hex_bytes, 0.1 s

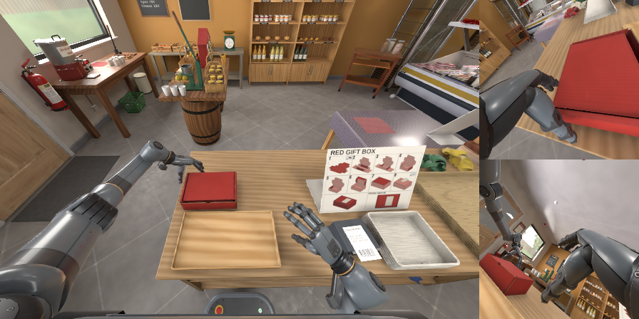R 171 515 205, -59 42 69, -28 -91 31, 96, tips 17 -13 122, 29 106 123, 6 108 124, -18 107 121. L -243 640 506, 12 98 -17, -81 0 -58, 96, tips 17 13 122, 29 -106 123, 6 -107 124, -18 -107 121. Base. Head 0 46. Camera 1522, 0 72 70, 100 0 0

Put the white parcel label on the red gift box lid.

7B07917247CE793839000800800800800800800800800800800800800800800800800800800000800800800800800800800800800800800800800800800800800
